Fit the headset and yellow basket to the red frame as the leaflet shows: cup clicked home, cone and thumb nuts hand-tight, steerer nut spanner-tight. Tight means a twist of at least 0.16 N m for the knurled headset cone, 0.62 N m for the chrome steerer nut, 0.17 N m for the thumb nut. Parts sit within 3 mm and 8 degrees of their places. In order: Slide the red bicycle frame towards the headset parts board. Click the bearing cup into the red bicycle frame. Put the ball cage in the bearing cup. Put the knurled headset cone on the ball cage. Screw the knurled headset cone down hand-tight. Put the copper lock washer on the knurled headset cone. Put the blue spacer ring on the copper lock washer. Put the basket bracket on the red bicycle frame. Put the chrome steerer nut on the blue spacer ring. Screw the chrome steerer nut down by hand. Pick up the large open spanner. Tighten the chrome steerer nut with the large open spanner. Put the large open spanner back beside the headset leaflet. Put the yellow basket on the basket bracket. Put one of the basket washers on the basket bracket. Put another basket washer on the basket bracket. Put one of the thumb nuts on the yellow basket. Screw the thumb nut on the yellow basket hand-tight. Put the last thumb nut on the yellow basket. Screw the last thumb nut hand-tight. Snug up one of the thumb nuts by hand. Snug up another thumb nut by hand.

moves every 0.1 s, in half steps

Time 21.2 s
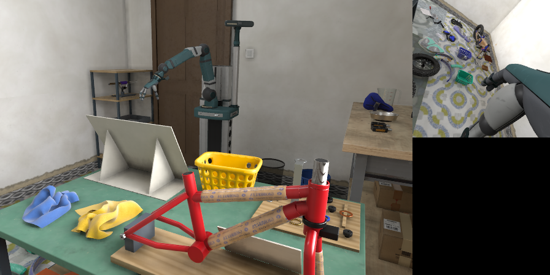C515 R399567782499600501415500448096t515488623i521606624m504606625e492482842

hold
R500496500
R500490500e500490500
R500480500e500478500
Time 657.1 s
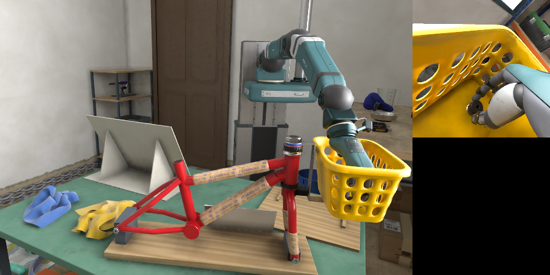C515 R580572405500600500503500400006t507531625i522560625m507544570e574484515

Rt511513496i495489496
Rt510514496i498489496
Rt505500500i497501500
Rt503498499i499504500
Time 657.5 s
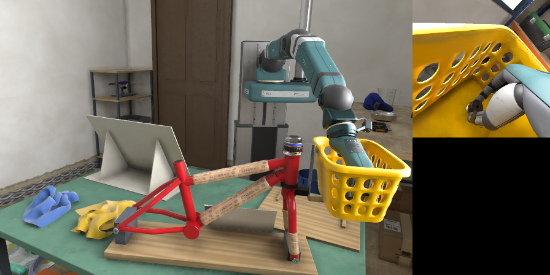C515 R580572405500600500503500400010t514528625i516562625m507544570e574484515

Rt503496499i499505500
Rt499497500i501504500
Rt492499500i507501500
Rt486503500i513497500
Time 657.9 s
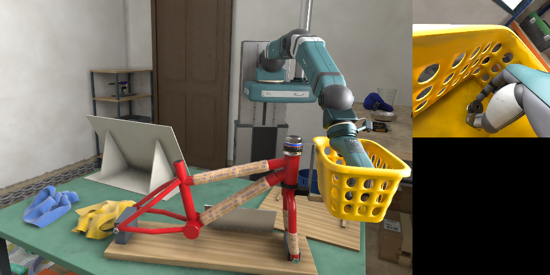C515 R580572405500600500503500400016t514525624i517567625m507544570e574484515

Rt485507500i514493500
Rt491508500i509492500
Rt500510500i501491499
Rt508513499i495488497
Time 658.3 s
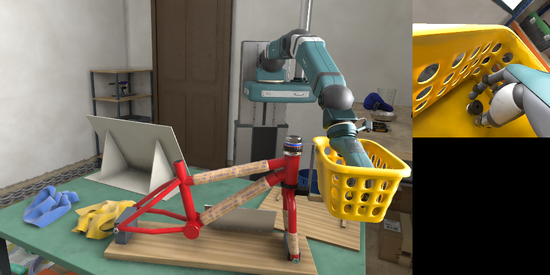C515 R580572405500600500503500400004t500533624i530559625m507544570e574484515

Rt510513499i493487496
Rt511508499i495491497
Ri494492497
Rt511508498i494492496
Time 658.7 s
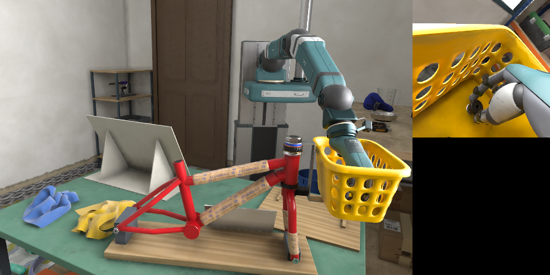C515 R580572405500600500503500400001t503534625i527557625m507544570e574484515

Rt512508498i494492496
Rt512510497i494491496
Rt513511496i494491495
Rt512512496i494490496
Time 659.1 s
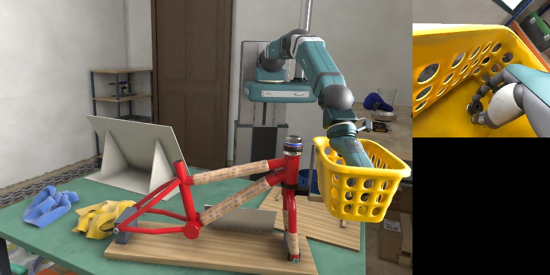C515 R580572405500600500503500400007t508530625i521560625m507544570e574484515

Rt511513496
Rt509514496
Rt504499500i498502500
Rt503496500i499505500
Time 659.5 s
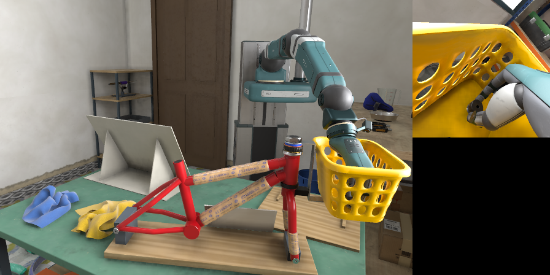C515 R580572405500600500503500400010t515528625i516563625m507544570e574484515

Rt501496500
Rt495498500i504503500
Rt488502500i511499500
Rt484506500i514494500
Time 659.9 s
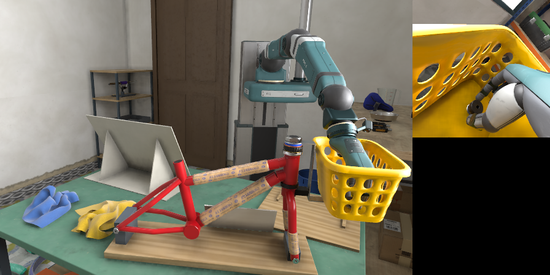C515 R580572405500600500503500400015t511525625i519567625m507544570e574484515

Rt488508499i512492499
Rt496509499i504491499
Rt505512499i497489498
Rt510513499i493487497
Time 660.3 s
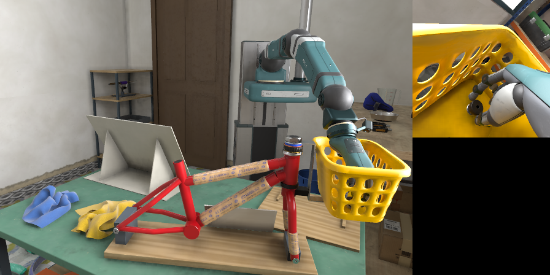C515 R580572405500600500503500400002t501534624i529557625m507544570e574484515

Rt512509499i494491497
Rt511508499
Rt511508498i494492496
Rt512508498
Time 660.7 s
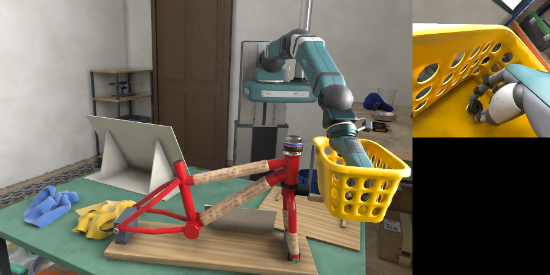C515 R580572405500600500503500400002t503533625i527557625m507544570e574484515

Rt513509497i494491496
Ri494491496
Rt513512496i494490495
Rt512513496i495489496
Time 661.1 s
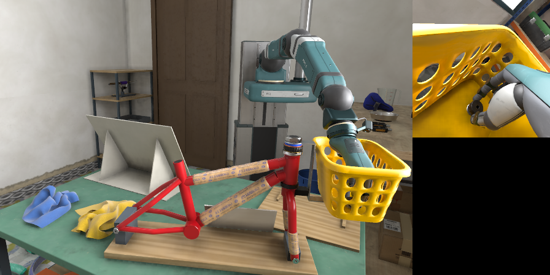C515 R580572405500600500503500400008t509529625i520561625m507544570e574484515

hold
Rt505500500i498501500
Rt502497500i499504500
Rt501496500i499505500
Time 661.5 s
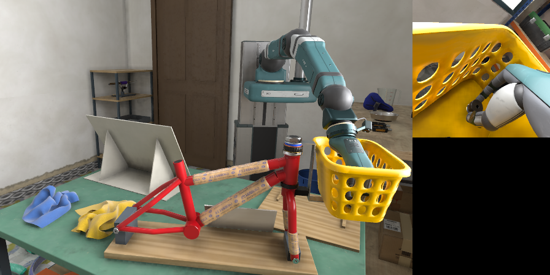C515 R580572405500600500503500400012t515527625i515564625m507544570e574484515

R500500500t497497500i502503500
Rt491500500i508500500
Rt486504500i514496500
Rt486508499i514493499
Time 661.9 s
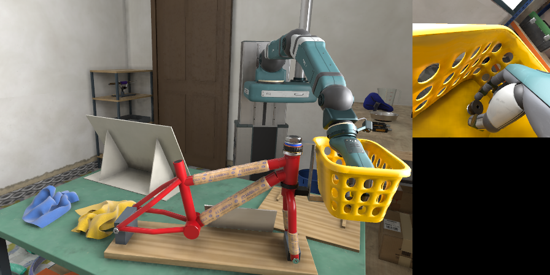C515 R580572405500600500503500400014t508525625i523566626m507544570e574484515

Rt492509499i507492499
Rt501511499i499490498
Rt509513499i494488497
Rt510512499i493488497
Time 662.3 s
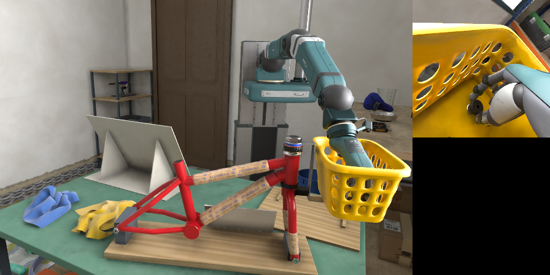C515 R580572405500600500503500400000t501535624i528556624m507544570e574484515

Rt511507500i495492498
Rt511507499i495492497
Rt512508498i495492496
Rt512509497i494492496
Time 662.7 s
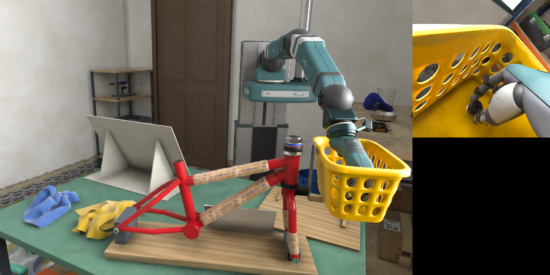C515 R580572405500600500503500400003t504533625i525558625m507544570e574484515

Rt512510497i494491496
Rt512511496i494490495
Rt511512496
Rt510514496i498489496
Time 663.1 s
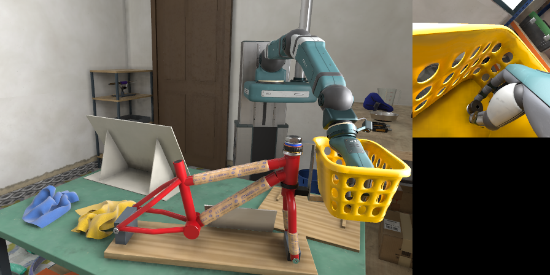C515 R580572405500600500503500400008t512529625i517561625m507544570e574484515

Rt508514496
Rt503498499i498503500
Rt502495499i498506500
Rt500496500i500505500
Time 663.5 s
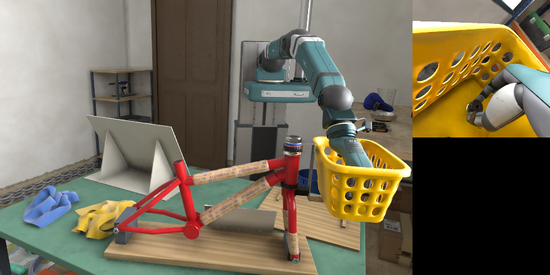C515 R580572405500600500503500400012t515527624i515564625m507544570e574484515

Rt494498500i506503500
Rt487502500i512498500
Rt484507500i514494500
Rt489508500i510492500
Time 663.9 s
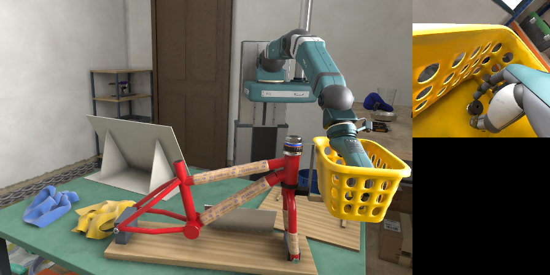C515 R580572405500600500503500400014t507526624i524566625m507544570e574484515

Rt498510500i502491499
Rt507512499i496488497
Rt510513498i493487496
Rt511508499i495491497
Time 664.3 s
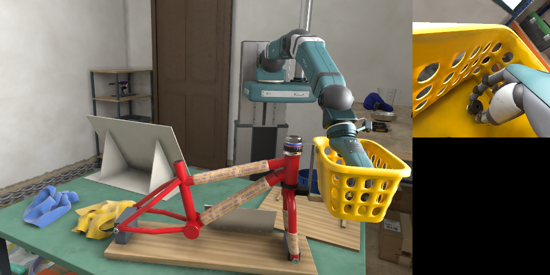C515 R580572405500600500503500400000t502535624i528556624m507544570e574484515

Ri495492497
Rt511507499i494492497
Rt512508498i494492496
Rt513509497i494492496
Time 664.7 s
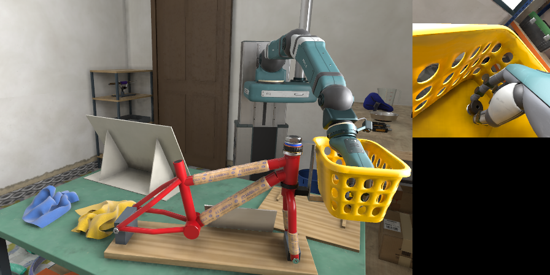C515 R580572405500600500503500400003t504533625i526558625m507544570e574484515

Ri494491496
Rt512512496i494490496
Rt511513496
Rt510514496
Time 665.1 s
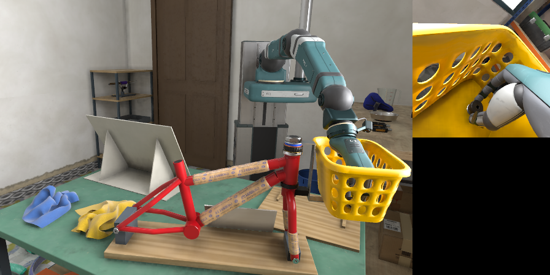C515 R580572405500600500503500400009t512529625i517561625m507544570e574484515

Rt505500499i499502500
Rt503497499i499505500
Rt502496500i499505500
Rt496497500i503503500
